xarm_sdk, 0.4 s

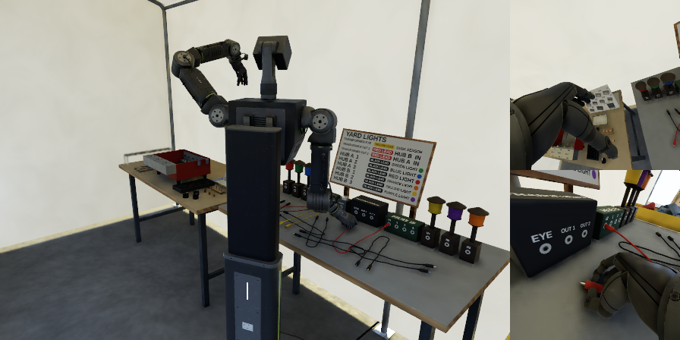R 413 -304 820, 49 -9 -87, -18 -98 0, 3, tips 14 27 90, 18 47 92, 5 37 53, -8 34 48, -18 34 43. L 480 307 1500, 0 0 -100, -100 0 0, 81, tips 13 10 103, 18 -89 104, 3 -90 105, -11 -90 102, -24 -88 86. Base. Camera -1211 -461 1570, 89 37 -28, 38 -92 0
right.set_servo_cartesian([413.1, -304.5, 820.2, 179.9, -29.7, -10.4])
right.set_gripper_position(30)
right.move_thumb(14.3, 26.6, 90.3)
right.move_index(17.9, 46.7, 92.1)
right.move_middle(5.1, 37.5, 52.8)
right.move_ring(-8.0, 34.1, 48.4)
right.move_little(-17.8, 34.0, 43.3)
left.set_servo_cartesian([479.7, 306.9, 1500.5, 179.9, -0.1, -90.0])
left.set_gripper_position(850)
left.move_thumb(12.7, 10.4, 103.3)
left.move_index(17.7, -89.1, 104.2)
left.move_middle(3.3, -89.5, 105.2)
left.move_ring(-10.6, -90.1, 102.1)
left.move_little(-23.6, -87.9, 85.7)
base.move(0.0, 0.0, 0.0)

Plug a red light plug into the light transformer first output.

right.set_servo_cartesian([413.1, -307.4, 845.8, 182.2, -29.5, -14.3])
right.set_gripper_position(0)
right.move_thumb(15.4, 38.2, 84.8)
right.move_index(17.4, 36.6, 86.1)
right.move_middle(5.1, 37.5, 52.7)
right.move_ring(-8.0, 35.1, 47.4)
right.move_little(-17.8, 34.9, 43.3)
left.set_servo_cartesian([480.0, 306.3, 1500.6, 180.0, 0.0, -90.0])
